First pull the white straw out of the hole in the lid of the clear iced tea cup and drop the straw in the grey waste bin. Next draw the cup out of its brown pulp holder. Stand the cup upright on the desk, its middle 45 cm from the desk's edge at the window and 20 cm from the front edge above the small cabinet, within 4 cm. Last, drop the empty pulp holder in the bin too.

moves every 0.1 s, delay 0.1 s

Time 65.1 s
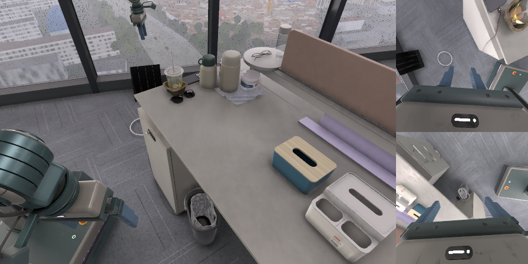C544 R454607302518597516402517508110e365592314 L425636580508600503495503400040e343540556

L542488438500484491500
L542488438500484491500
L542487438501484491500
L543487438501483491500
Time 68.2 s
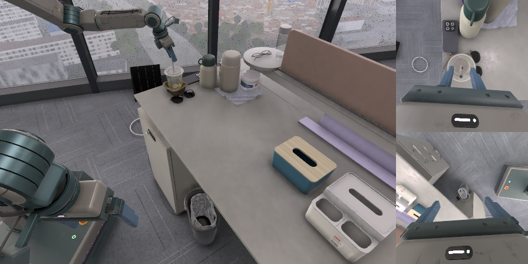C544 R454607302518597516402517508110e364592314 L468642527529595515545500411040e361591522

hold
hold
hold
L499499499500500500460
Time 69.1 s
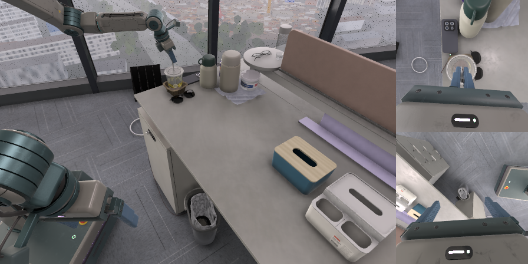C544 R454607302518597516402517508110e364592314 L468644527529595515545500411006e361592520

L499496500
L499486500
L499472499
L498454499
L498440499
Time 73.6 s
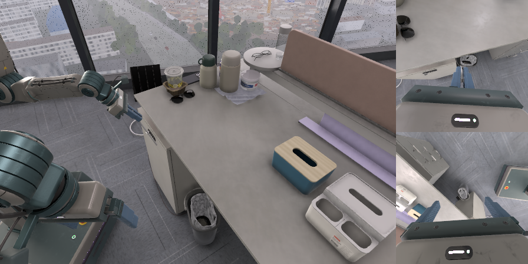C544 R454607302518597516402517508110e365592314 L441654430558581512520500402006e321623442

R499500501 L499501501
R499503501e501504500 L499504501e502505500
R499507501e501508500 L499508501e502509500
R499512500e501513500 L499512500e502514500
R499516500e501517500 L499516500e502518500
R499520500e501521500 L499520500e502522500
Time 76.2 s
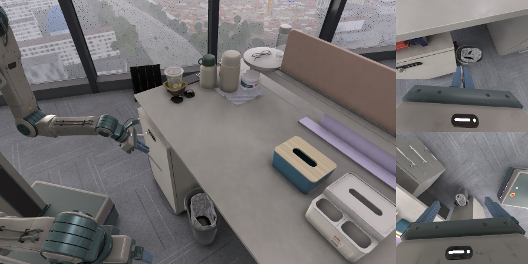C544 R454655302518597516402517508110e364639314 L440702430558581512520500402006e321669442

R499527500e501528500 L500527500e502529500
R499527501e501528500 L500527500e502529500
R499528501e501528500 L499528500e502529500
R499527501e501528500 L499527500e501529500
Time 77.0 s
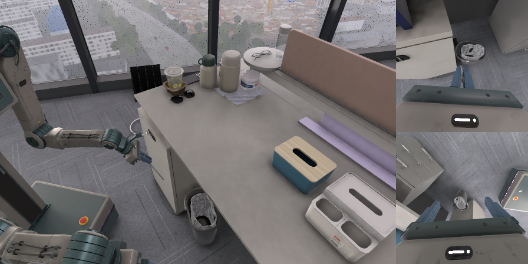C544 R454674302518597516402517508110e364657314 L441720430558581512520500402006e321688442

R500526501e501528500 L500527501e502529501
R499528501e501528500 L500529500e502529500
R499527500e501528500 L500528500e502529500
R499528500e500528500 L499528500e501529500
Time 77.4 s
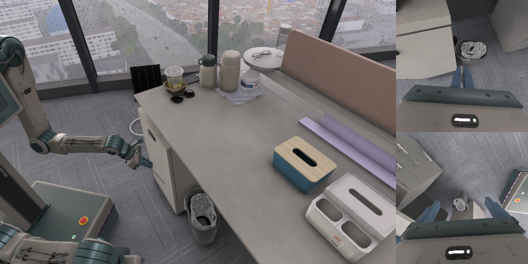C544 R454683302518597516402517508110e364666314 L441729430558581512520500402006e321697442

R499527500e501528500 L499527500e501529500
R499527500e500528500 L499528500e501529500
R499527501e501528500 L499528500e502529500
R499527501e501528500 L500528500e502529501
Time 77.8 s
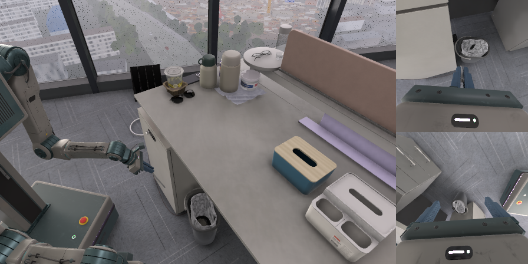C544 R454692302518597516402517508110e364676314 L440739430558581512520500402006e321706442

R499527501e501528500 L500527501e502529501
R499525500e501527500 L500525501e502529500
R499522500e502526499 L499522501e502529500
R500518500e503523499 L499518500e502526499
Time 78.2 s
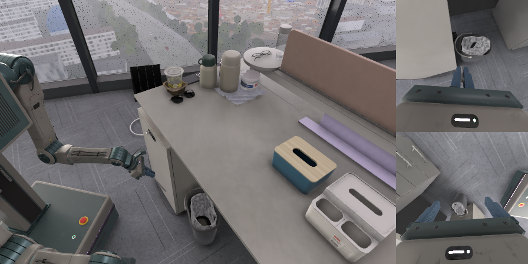C544 R454701302518597516402517508110e364685314 L441748430558581512520500402006e321715442

R500514500e502518500 L499514500e502520499
R500510501e501512500 L500510500e502513500
L500506500
R499502501
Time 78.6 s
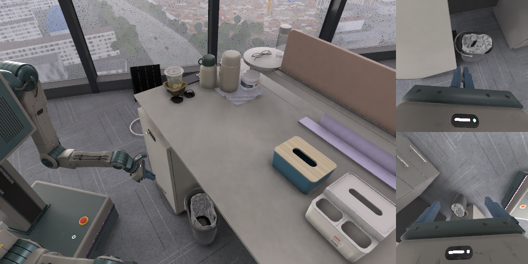C544 R454706302518597516402517508110e365691314 L441753430558581512520500402006e321722442

hold
hold
hold
L510502498
L523504495
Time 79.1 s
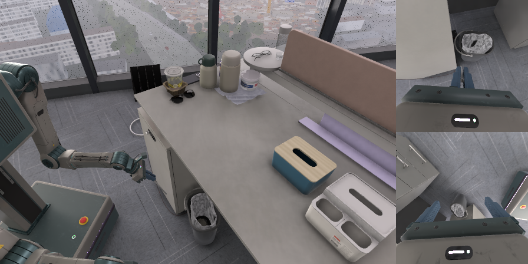C544 R454707302518597516402517508110e365692314 L441754430558581512520500402006e321723442

L539507492
L551510489
L558512487
L562512486
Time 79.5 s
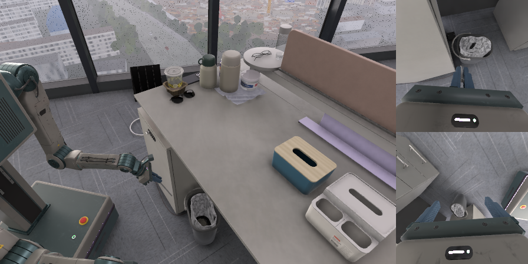C544 R454707302518597516402517508110e365692314 L450756428558581512520500402006e331722441

L563512486
L564511486
L564511486
L564512486
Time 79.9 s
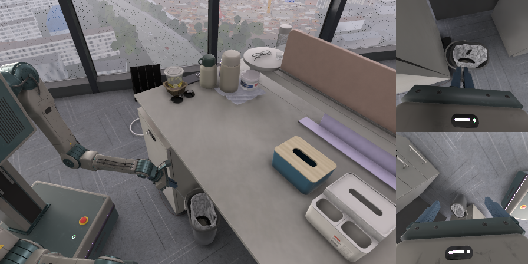C544 R454707302518597516402517508110e365692314 L470761423558581512520500402006e351718439

L563514486
L560518487
L547526490
L532533493
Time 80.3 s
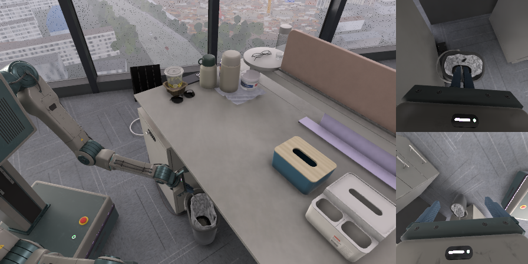C544 R454707302518597516402517508110e365692314 L491766418558581512520500402006e373708436

L515532496
L506525498
L500515500
hold
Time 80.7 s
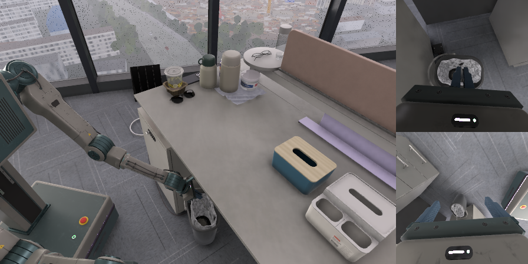C544 R454707302518597516402517508110e365692314 L499776416558581512520500402006e386699434

hold
L499499500
hold
hold
hold
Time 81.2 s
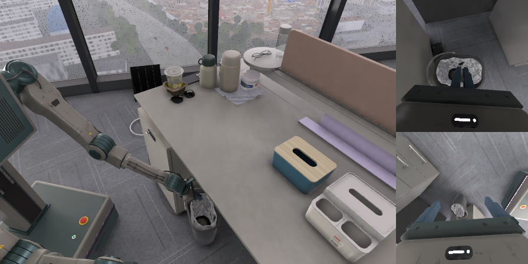C544 R454707302518597516402517508110e365692314 L499778416558581512520500402006e387698434

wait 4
L499498500500500500540
L499498501500500500540
L499498501500500500540
L499498501500500500540
L499499500500500500540
L499499500500500500540
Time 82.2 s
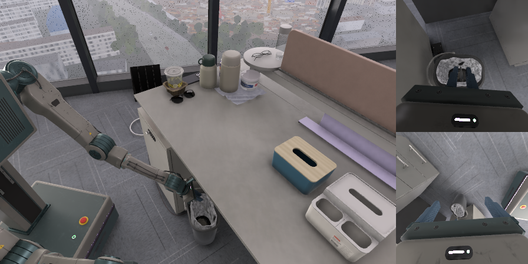C544 R454707302518597516402517508110e365692314 L499778416558581512520500402029e387698434

L499498500500500500540
L499498500500500500540
L499498501500500500535
hold
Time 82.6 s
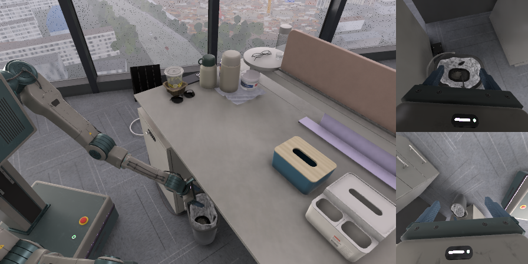C544 R454707302518597516402517508110e365692314 L499778416558581512520500402094e387697434

hold
hold
L499498500
hold
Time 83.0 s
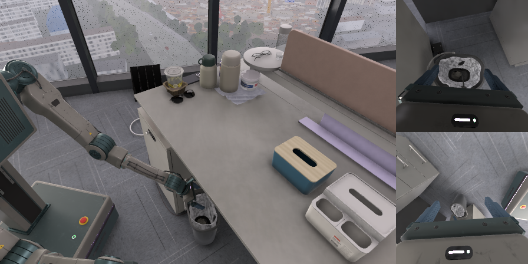C544 R454707302518597516402517508110e365692314 L499778416558581512520500402110e387697434

L496495500500501499500
L487487500500503497500
L476477500500506495500
L463466500499509492500
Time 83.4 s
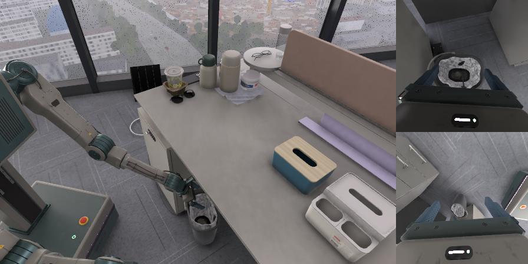C544 R454707302518597516402517508110e365692314 L498777416558580511519500402110e385700435

L455457501500511490500
L448452501500512488500
L446449501500513488500
L445448501500513488500
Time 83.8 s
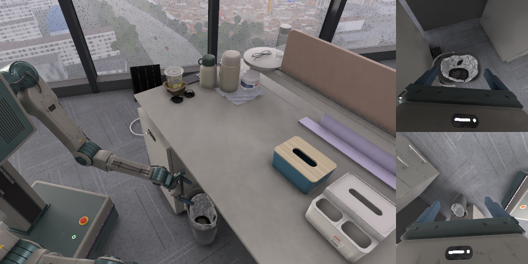C544 R454707302518597516402517508110e365692314 L486765416566575504508498400110e363714438

L446446501500512488500
L448444503500511488500
L451441505500510489500
L454439507501508490500
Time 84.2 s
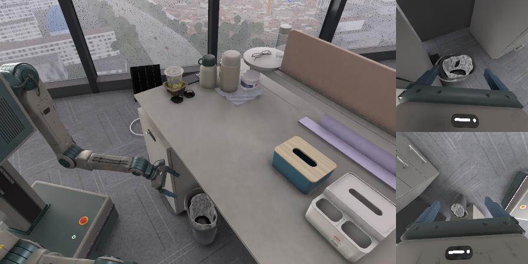C544 R454707302518597516402517508110e365692314 L469749417575566494495498400110e340721441

L458436509501506491500
L462434510501504492500
L466432513500502492500
L470431514500500493500
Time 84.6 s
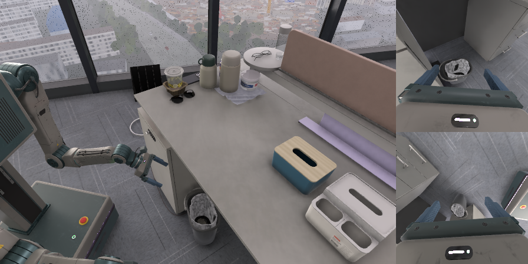C544 R454707302518597516402517508110e365692314 L455730420581558489487499401110e325723443

L474430517500499494500
L477429518501497496500
L481429520501496497500
L484428521501494497500
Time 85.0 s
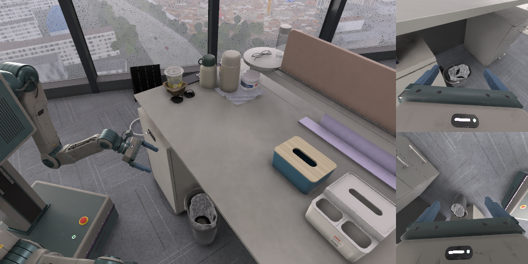C544 R454707302518597516402517508110e365692314 L447711424584553489487500401110e322723443

L486428522500493497500
L488428525500492498500
L489429528500491498500
L491431534500489498500
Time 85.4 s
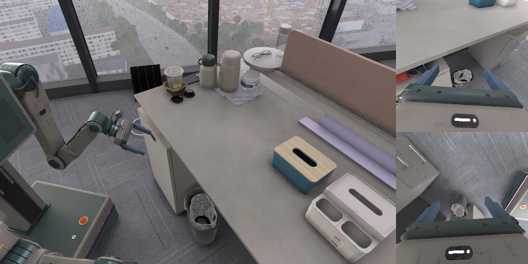C544 R454707302518597516402517508110e365692314 L442686431586550495494501400110e331722441

L493434540500488498500
L496439548501486497500
L498446556501484497500
L501457564501483497500
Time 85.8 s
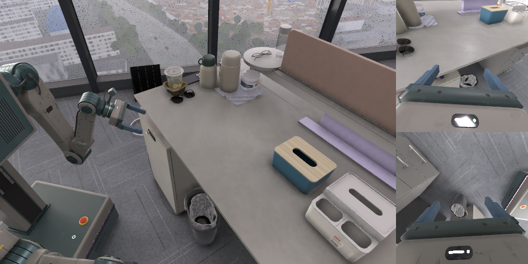C544 R454707302518597516402517508110e365692314 L440665443588548506506502400110e352719448

L504467571501482496500
L507478575501481496500
L508487577501481496500
L510495577501481496500
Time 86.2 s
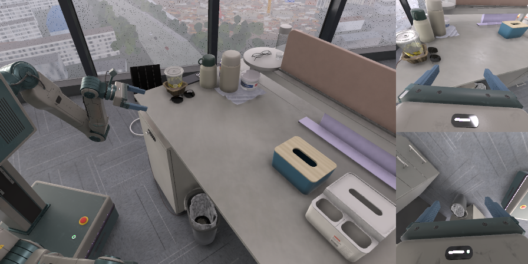C544 R454707302518597516402517508110e365692314 L442654464587544523525502403110e368710481

L510500577501481496500
L511503577501481496500
L511504575501482497500
L510504571501483497500
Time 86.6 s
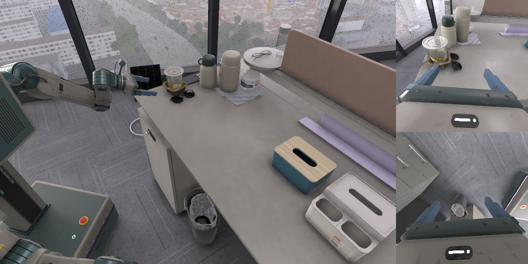C544 R454707302518597516402517508110e365692314 L446653488582541541544501410110e362692520

L508504563501485497500
R499499499 L506502548500489497500
L504501533500492498500
L501499518
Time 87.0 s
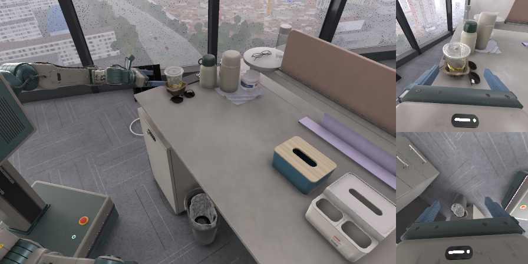C544 R454707302518597516402517508110e365692314 L450655509575538555559500419110e354669542

hold
hold
hold
L499498500
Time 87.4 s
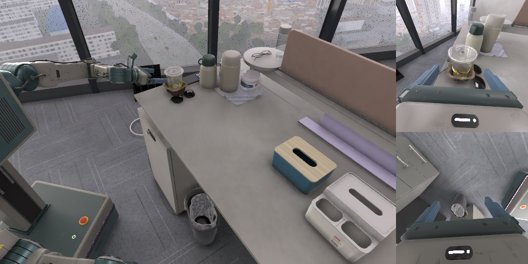C544 R454707302518597516402517508110e365692314 L450656514573537558562500422110e352663546

hold
L506502505
L514507513
L524512521
L530515526
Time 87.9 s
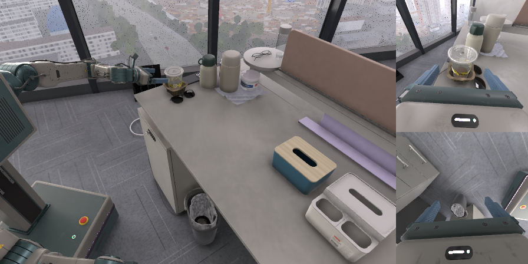C544 R454707302518597516402517508110e365692314 L452657515573537558562500422110e352663546

L533516528
L534517528500500500500
L530515525
L524512520
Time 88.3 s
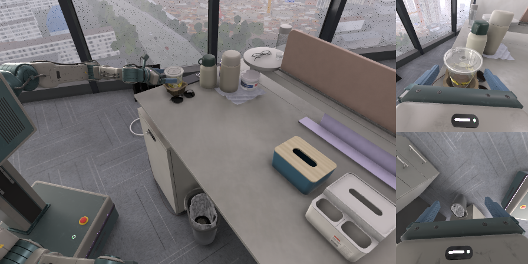C544 R454707302518597516402517508110e365692314 L463662524572537558562500422110e353666544

L515507513
hold
hold
L500498500
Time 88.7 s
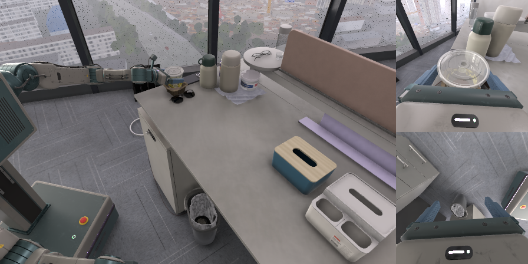C544 R454707302518597516402517508110e365692314 L469666529572538558562500422110e355670541

hold
hold
L499498500500500500470
hold
hold
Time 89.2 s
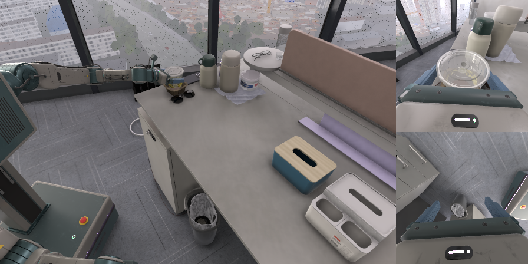C544 R454707302518597516402517508110e365692314 L470666529572538558562500422110e355670541

hold
hold
hold
L499498500500500501500
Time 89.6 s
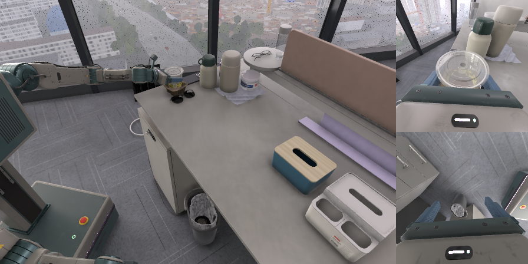C544 R454707302518597516402517508110e365692314 L470666529572538558562500422084e355670541

L501498502498500504500
L504498503495500507500
L506497505492500509500
L507498506490500511500
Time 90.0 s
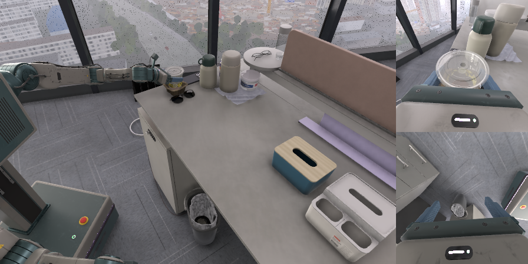C544 R454707302518597516402517508110e365692314 L470666529572540557562500422084e356670541

L507497507491500510500
L506496506492500509500
L505491504
L502487502499500501500
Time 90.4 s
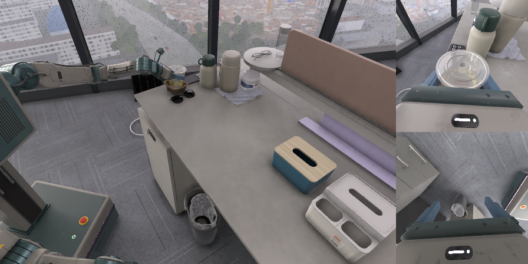C544 R454707302518597516402517508110e365692314 L473665532566554552562500422084e361668540

L497484498504500496500
L493484495507500491500
L490485492510500488500
L490487492510500488500
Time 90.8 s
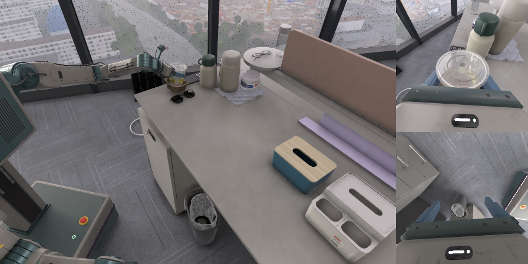C544 R454707302518597516402517508110e365692314 L473662532566553553563500422084e362667540

L492489493508500490500
L494491495506500493500
hold
hold
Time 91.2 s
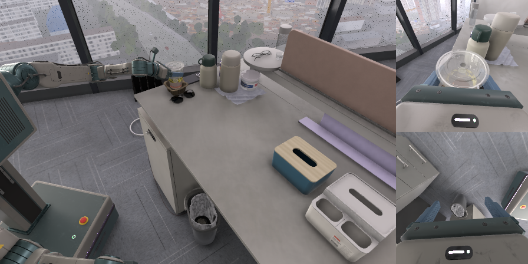C544 R454707302518597516402517508110e365692314 L471659530572540557562500422084e358667542

hold
hold
hold
hold
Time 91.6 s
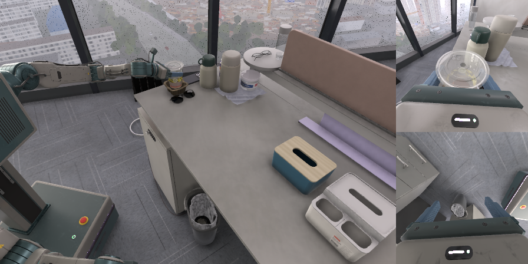C544 R454707302518597516402517508110e365692314 L470658529572538558562500422084e357667542

L498498499
hold
hold
hold
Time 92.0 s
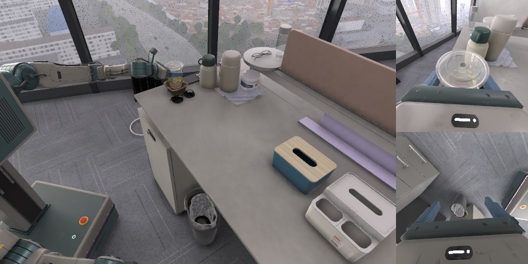C544 R454707302518597516402517508110e365692314 L470658529572538558562500422084e357667542

L498485499
L500474496
L509470482500504499500
L520475465500507499500
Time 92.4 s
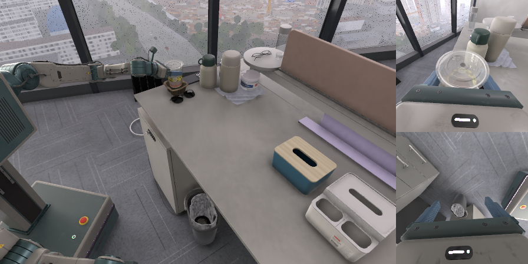C544 R454707302518597516402517508110e365692314 L470655529572538558563500422084e358666542

L529485450500510500500
L535493441500511500500
L537498436501513500500
L538500434501513499500
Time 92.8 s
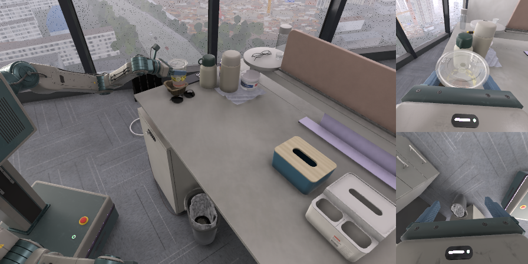C544 R454707302518597516402517508110e365692314 L478650517577538551555500417084e371679526

L537501434501513499500
L537502434500513499500
L537502434500514499500
L537503433500514500500
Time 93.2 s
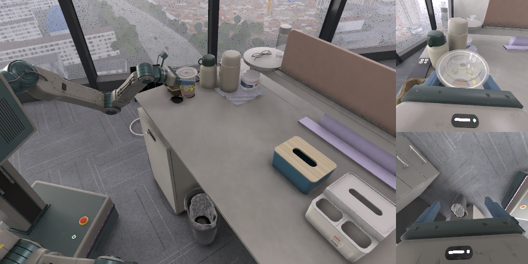C544 R454707302518597516402517508110e365692314 L489651496583538540543501410084e383691501

L537503434500514500500
L537504434500514500500
L537505435500513499500
L535507437500513499500
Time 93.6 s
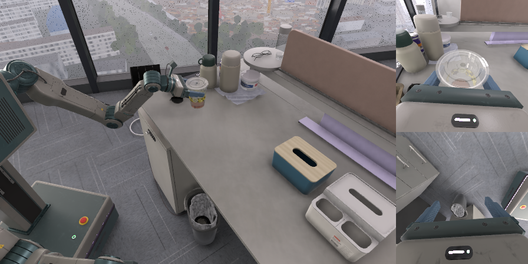C544 R454707302518597516402517508110e365692314 L501652475588538527529501404084e391694479

L531514444500511499500
L525521453500509500500
L517528468
L510529481
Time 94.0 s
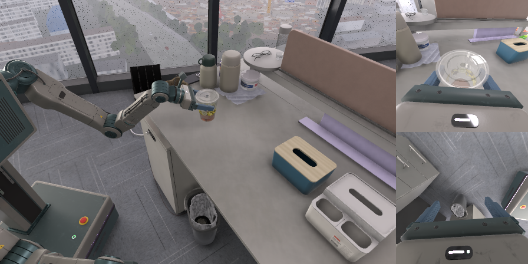C544 R454707302518597516402517508110e365692314 L512656456591537516517501401084e394694463

L504525492
L501519497
L499511499
hold
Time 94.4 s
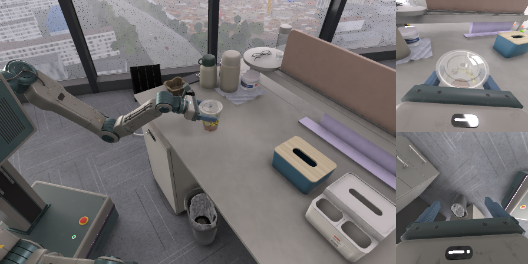C544 R454707302518597516402517508110e365692314 L514665451592538514515501401084e392697460

hold
hold
L499499501499500500526
hold
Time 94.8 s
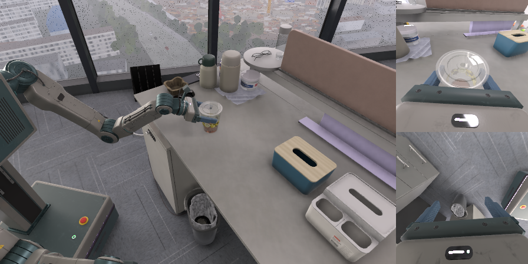C544 R454707302518597516402517508110e365692314 L514667451592537514515501401084e391697460

hold
hold
L499499500
hold
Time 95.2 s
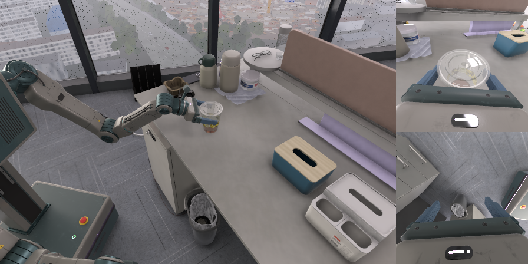C544 R454707302518597516402517508110e365692314 L514667451592538514515500401110e391697460

L497497499
L487493498
L474488496
L457481494501501500500
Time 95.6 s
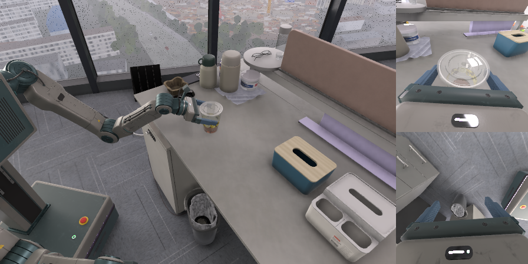C544 R454707302518597516402517508110e365692314 L514666451592538514515500401110e391698460

L446477495502503500500
L449479504506508500500
L458485515509514500500
L472491524512518500500
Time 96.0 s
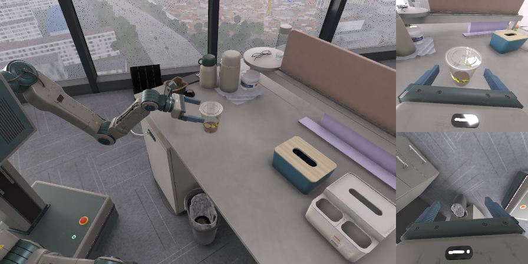C544 R454707302518597516402517508110e365692314 L501661450592538512513501401110e385702462

L480496529513520500500
L485498530514521500500
L487499531514522501500
L487499531514522501500
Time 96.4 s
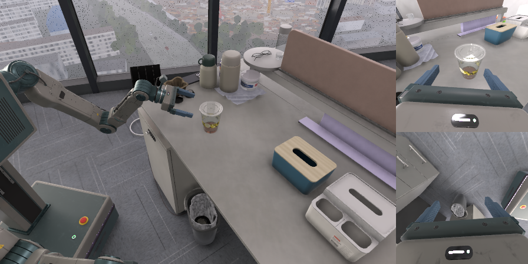C544 R454707302518597516402517508110e365692314 L492659458593536498492515402110e380701484

L487498531514522501500
L486499531514521500500
L486499530514521500500
L486499530513521500500
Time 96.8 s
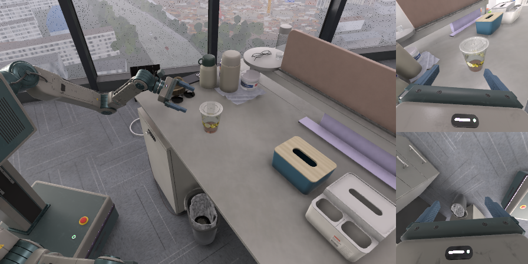C544 R454707302518597516402517508110e365692314 L488659468590539482469530410110e374692511

L486499530513521501500
L486499531513521501500
L486499531514521501500
L486499531514522500500
